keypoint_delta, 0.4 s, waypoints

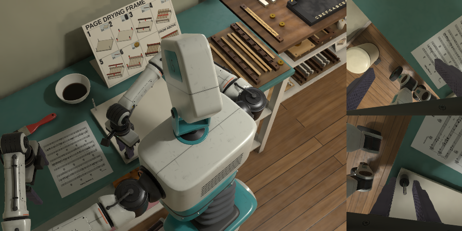R -204 1368 731, 0 100 1, -75 -1 67, 36. L -458 1224 542, 0 100 0, -2 0 100, 128. Base. Camera 1438, -1 84 55, 100 2 0

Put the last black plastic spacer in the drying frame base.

R522437540493500485501501509 L500500500 B500500500
